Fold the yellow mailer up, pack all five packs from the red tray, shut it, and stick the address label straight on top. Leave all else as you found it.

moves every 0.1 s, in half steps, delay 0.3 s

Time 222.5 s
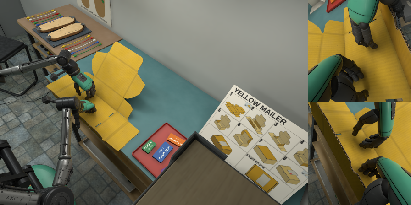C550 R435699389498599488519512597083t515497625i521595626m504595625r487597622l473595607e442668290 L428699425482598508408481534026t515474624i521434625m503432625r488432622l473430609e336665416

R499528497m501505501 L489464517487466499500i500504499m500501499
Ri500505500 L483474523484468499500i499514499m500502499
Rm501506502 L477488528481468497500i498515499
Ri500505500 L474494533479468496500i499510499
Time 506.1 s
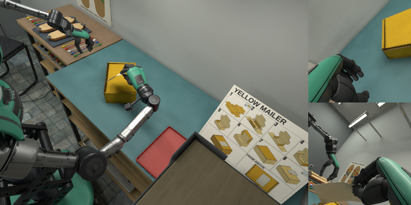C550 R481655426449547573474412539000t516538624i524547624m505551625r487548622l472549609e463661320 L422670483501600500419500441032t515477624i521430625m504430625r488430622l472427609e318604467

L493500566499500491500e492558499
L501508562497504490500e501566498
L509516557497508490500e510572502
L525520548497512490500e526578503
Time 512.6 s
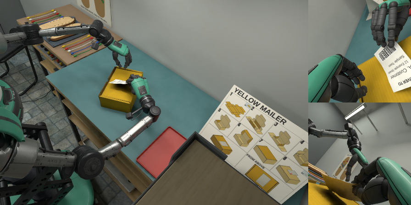C550 R487671426457547577478411541000t517539624i524548624m505550625r487548622l472549609e459665322 L475670455507600500401507508010t515465624i521440625m504440625r488440622l472438609e367642467

R498514493
hold
R500500500
hold
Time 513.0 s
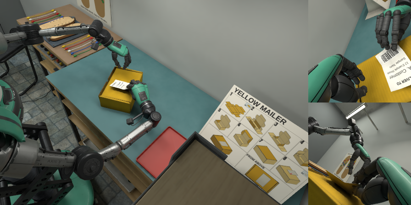C550 R488677424457546577478411541000t517539624i524548624m505550625r487548622l472549609e458666322 L475670454506600500401506508010t515465624i521440625m504440625r488440622l472438609e367642467

L499502491
L495514456499500502500
L492528416501500504500
L490534405500500506500
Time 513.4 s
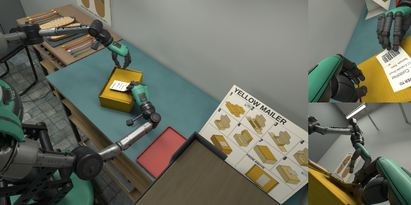C550 R488678424457547577478412541000t517539624i524548624m505550625r487548622l472549609e458666322 L475670454506600500401506508010t515465624i521440625m504440625r488440622l472438609e367642467

L490536417500500506500
L493534449e507510494
Re505498493 L496532477
L498524495
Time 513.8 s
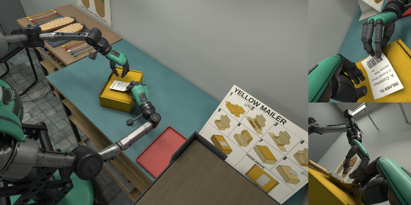C550 R488678424457547577478412541000t517539624i524548624m505550625r487548622l472549609e458666322 L473675440503600500400503508010t515465624i521440625m504440625r488440622l472438609e368645465

L500518500
L500514500
L497514501
Li501499501
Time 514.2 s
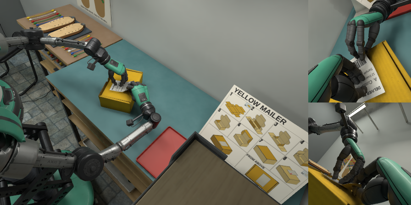C550 R488678424457547577478412541000t517538624i524548624m505550624r487548622l472549609e459666321 L473681433502600500400502508010t515465624i521440625m504440625r488440622l472438609e369647464

Rt507519492i496489495
hold
Li500498501
hold
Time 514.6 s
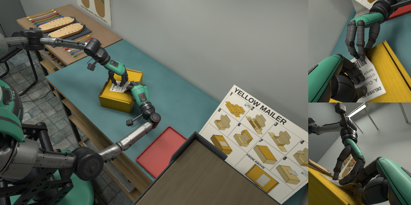C550 R488678424457547577478412541000t517538624i524548624m505550624r487548622l472549609e459666321 L473681433503600499400503508009t515465624i521441625m504440625r488440622l472438609e369648464

Lt499501501
Lt499501500i500497501
R501498498499504502500
R499498497499506502500
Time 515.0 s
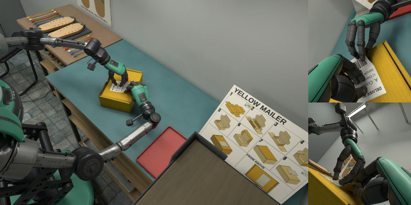C550 R488678424457547577478412541000t518538624i524548625m505550624r487548622l472549609e459666321 L473681433503600499400503508009t516466624i521442625m504440625r488440622l472438609e369648464

R498498495500506500500 Li501496501
R496498494500506500500
R496500492500508500500
R496500492500506500500
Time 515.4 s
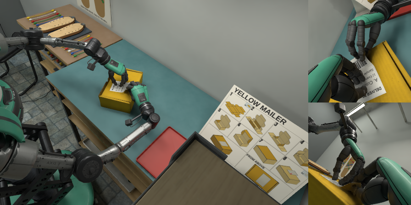C550 R488678424459547578479412542000t518538624i524549625m505550624r487548622l472549609e458667319 L473681433503600499400503508010t515466624i521442625m504440625r488440622l472438609e369648464

hold
R499500496499502502500 Lt500500501i500495501
R501500498
Li499495501
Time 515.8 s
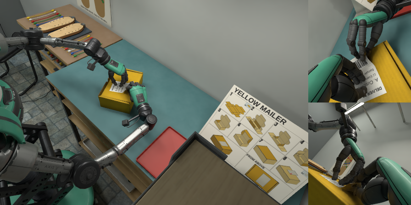C550 R487678423463547580481412543000t517539624i524548625m505550625r487548622l472549609e457669315 L473681433503600499400503508010t515466624i522442625m504441625r488440622l472438609e369648464

hold
Lt500501500i499496502
hold
hold
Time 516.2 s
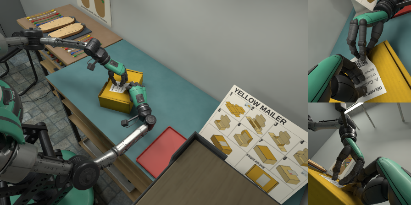C550 R487678423464547580481412543000t517538624i524548625m505551625r487548622l472549609e456670315 L472681433502600499400502508010t515465625i521440625m504440625r488440622l472438609e369648464

R501498498t504514495i496490496m500495498 Li500495501
R501494498t501505499i498497499m500498500 L495516502
R501492498t500499500i501500500m500501500r500501500 L495518502
R503492499i502502500m500502500r500502500l500502500 L494520504t501501500i501495501
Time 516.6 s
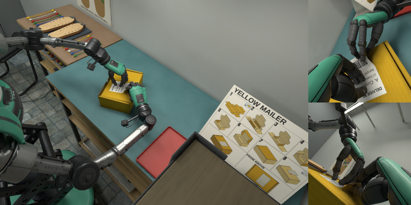C550 R487678423464547580481412543000t517538624i524548625m505550625r487548622l472549609e456670315 L473681433503600499400503508010t515466625i520441625m504440625r488440622l472438609e369648464

R503492499t501500499i501503500m500503499r500503500l500503500
R504494499t500500499i501504500m500503500r500503500l500504500 L495522502
Rt500498499i501508500m500507500r500507500l500506500 Lt500502500i500497501
Rt498496499i500510500m500508500r500513501l500512500
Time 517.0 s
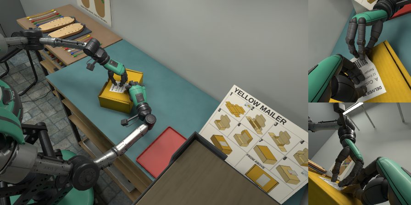C550 R487677423463547580482412543001t517534625i524549625m505552625r487549622l473549609e456669315 L472681433503600499400504508010t515465624i521439625m504440625r488440622l472438609e368648464

Rm500507500r500511500l499511500 Lt500503501i500498502
Rt497498500i498505501l500506500
R503500499t498500500i498502501l500503500 Lt500498500i500500501m500501500
R504500495i497501501 L495524502t500492498i500503498m500502499
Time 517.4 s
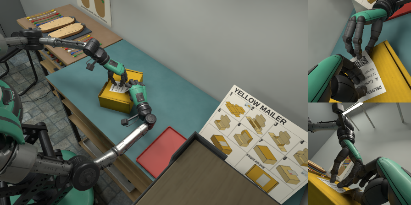C550 R487676423463547580482412543015t516529624i524558625m505560625r487559622l472559609e457669314 L472681433504600499400504508011t515465624i521439625m504440625r488440622l472438609e368648464

R505498491m499500500l500502500 L492526504t500494498
R509498488t500502499 L492528504t500502500i500501499m500499500
R511496483t500503499 L492528504i500501500
R514494473t500504499 L490528503i500501501
